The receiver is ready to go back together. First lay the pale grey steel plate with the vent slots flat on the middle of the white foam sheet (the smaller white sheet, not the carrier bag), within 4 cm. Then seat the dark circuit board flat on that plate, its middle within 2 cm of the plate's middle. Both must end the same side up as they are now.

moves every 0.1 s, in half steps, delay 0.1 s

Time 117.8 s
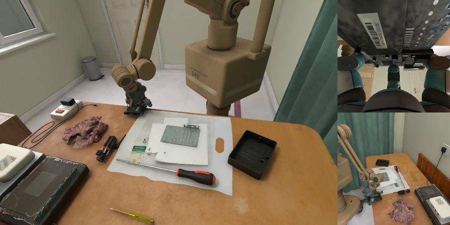C539 R450618433514586550428474565061t500437620i550529619m503498610e496498442

Ri491493500
Ri491493500
Ri491493500
Ri491493500
Ri491493500
R500498500i491493500m498500502
R500496500i491493500m498500502
R501492498i491493500m498500501
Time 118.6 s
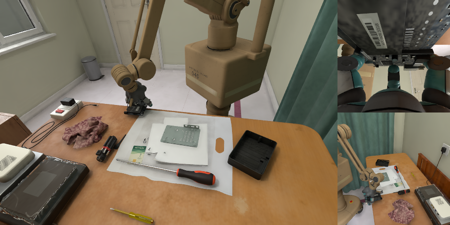C539 R450618433514586550428474565061t500437620i550529619m502499611e496498442

R501490498i491493500m498500501
R501488496500498500500i491493500m498500501
R502488494i491493500m498500501
R503486491500496500500i492493500m499499501
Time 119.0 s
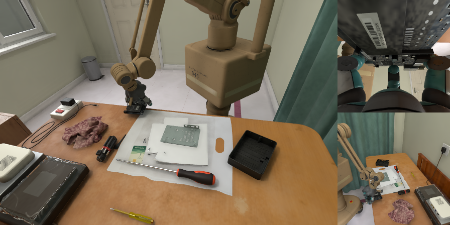C539 R450616432514586550428474564060t500437620i550529619m501499611e497496442

R505484487500492500500i492493500m499499501
R506484483499490502500i492493500m499499501
R509486480499490502500i492493500m499499500
R513488477502486501500i491493500m500499500
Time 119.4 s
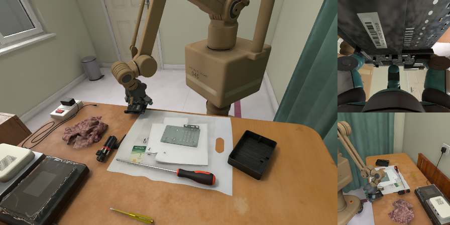C539 R451613429510586551424474560060t500437620i550529619m501499612e499494441

R516488474502484501500i491493500m499499500
R517490470502482501500i491493500m499499500
R518494468502480501500i491493500m499499500
R519496464502476501500i491493500m499499500
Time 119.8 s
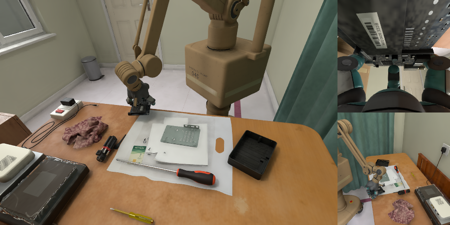C539 R455611423504585553418473550060t500437620i550529619m501499612e503492438

R521494461502474501500i491493500m500498500
R521494459502474501500i491493500m500498500
R521494459502472501500i491493500m500498499
R523494459500472500500i491493500m500498499
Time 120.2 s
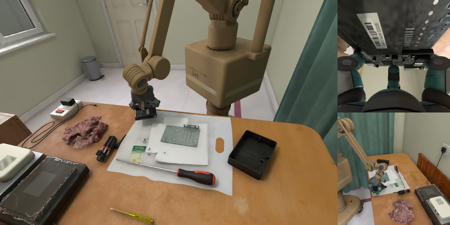C539 R459610415493584554410471533060t500437620i550529619m501499612e508491433

R523494459502472501500i491493500m500498499
R523496459501472503500i491493500m498499501
R524498458501472503500i491493500m497500502
R524498458502472501500i491493500m496500503
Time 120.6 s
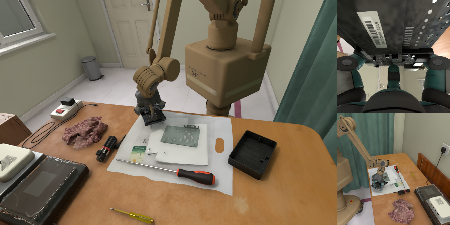C539 R464609406481583552405470512061t500437620i550529619m503498611e514490428

R523498459502472501500i491493500m497500502
R525498460502470501500i491493500m497499502
R526496458502470501500i491493500m498499501
R526498458502472501500i491493500m498499500
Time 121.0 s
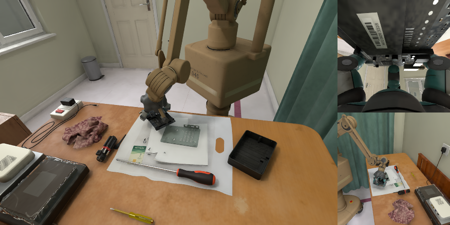C539 R469609397469582549405470491060t500437620i550529619m501499612e520490424

R525500460502472501500i492493500m499498500
R526500463502472501500i492493500m499498500
R527498461500472500500i491493500m498499501
R524498462500472500500i491493500m498499501
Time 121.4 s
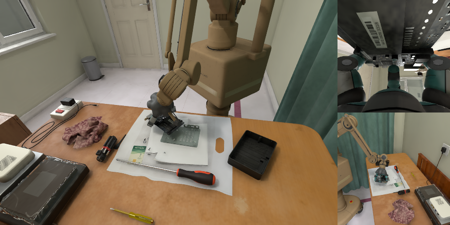C539 R474609388459581542409469471060t500437620i550529619m502499612e526490420

R522500463502472501500i492493500m498498500
R521500465502472501500i492493500m499498500
R519500466502474501500i492493500m499498500
R517500470502476501500i492493500m499498500
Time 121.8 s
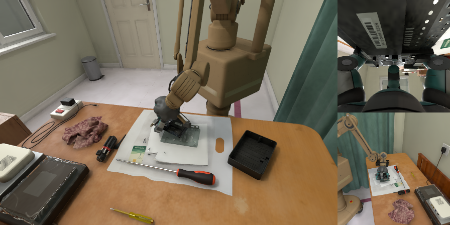C539 R479609380451580534417470452060t500437620i550529619m501499612e531490417

R517502472502478501500i492493500m499498500
R518502475500480500500i492493500m499498500
R517500476500482500500i492493500m499498500
R514500479500486500500i492493500m499498500
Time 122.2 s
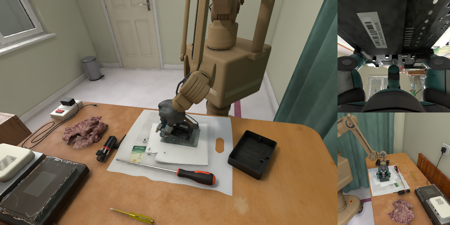C539 R483610374446579527426470440060t500437620i550529619m501499612e535490415

R511502483500488500500i492493500m499498500
R509504486500490500500i492493500m499498500
R508504490500492500500i492493500m499498500
R507504492500494500500i492493500m499498500
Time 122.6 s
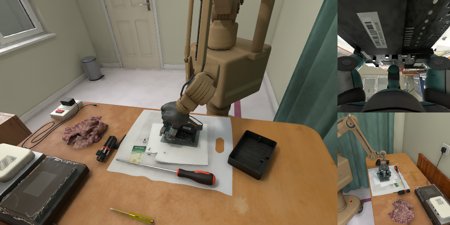C539 R485611370443579523432470433060t500437620i550529619m501499612e537491414

R504504495i492493500m499498500
R501504496i492493500m499498500
Ri492493500m499498500
Ri492493500m499498500
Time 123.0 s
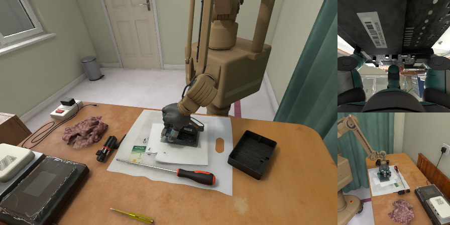C539 R485612369443579522433470432060t500437620i550529619m501499612e537492414

Ri492493500m499498500
Ri492493500m499498500
Ri492494500m499498500
Ri492494500m499498500
Ri492494500m499498500
Ri492494500m499498500
R499502502i492494500m499498500
R499504502i492494500m499498500
R502504501i492494500m499498499
R502506501i492494500m499498499
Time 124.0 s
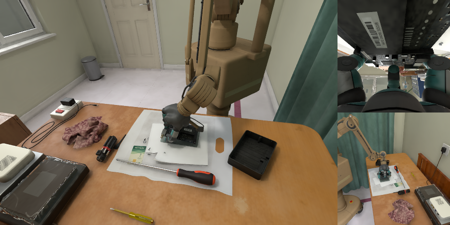C539 R485612369443579522433470432060t500437620i550529619m501499612e537493413

R499506502i492494500m499498500
R499506502i492494500m499498500
R499508502i492494500m499498500
R500508500i492494500m499498500
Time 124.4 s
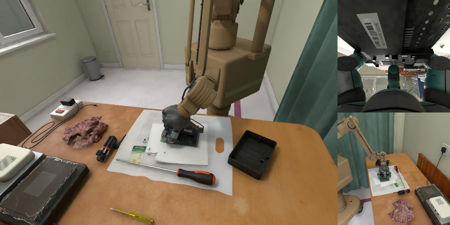C539 R485614369443579522433470432060t500438620i550529619m502499612e537494413

R500506500i492494500m498498500
R502504501i492494500m499498500
R502502501i492494500m499498500
R502502501i492494500m499498500
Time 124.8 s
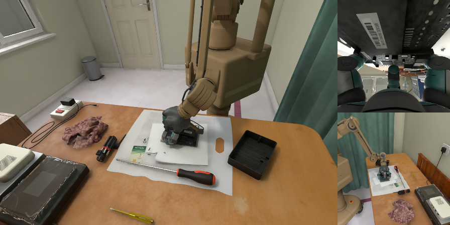C539 R485615369443579522433470432060t500438620i550529619m501499612e537495412

Ri492494500m499498500
Ri492494500m499498500
Ri492494500m498498500
Ri492494500m499498500
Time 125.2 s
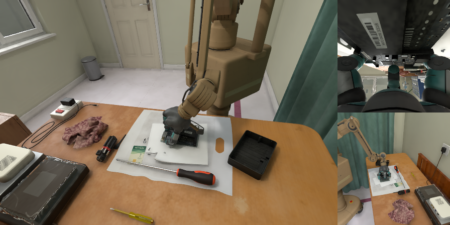C539 R486616369443579522433470432060t500438620i550529619m502499612e537495412

Ri492494500m498498500
Ri492494500m499498500
Ri492494500m499498500
Ri492494500m499497500
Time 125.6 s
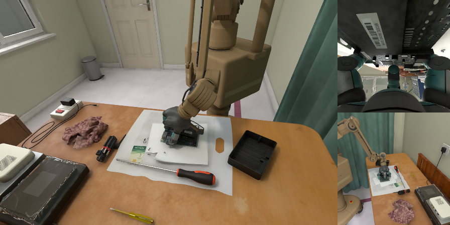C539 R486616369443579522433470432060t500438620i550529619m501499612e537495412

Ri492494500m499497500
Ri492494500m499497500
Ri492494500m498498500
Ri492494500m498498500
